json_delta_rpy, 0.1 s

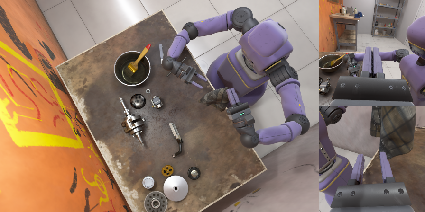R 423 -3 147, -48 87 -9, 88 48 0, 30. L 423 111 380, -15 -97 18, -99 15 0, 2. Camera 729 160 1185, -8 -16 -98, -86 51 -1

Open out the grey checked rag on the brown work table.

{"right": {"position": {"x": -0.9, "y": 1.9, "z": -0.4}, "rotation": {"roll": 0.0, "pitch": -0.1, "yaw": -1.5}}, "left": {"position": {"x": 0.6, "y": 2.7, "z": 0.1}, "rotation": {"roll": -0.4, "pitch": -0.1, "yaw": 2.7}, "grip": 0.07}}
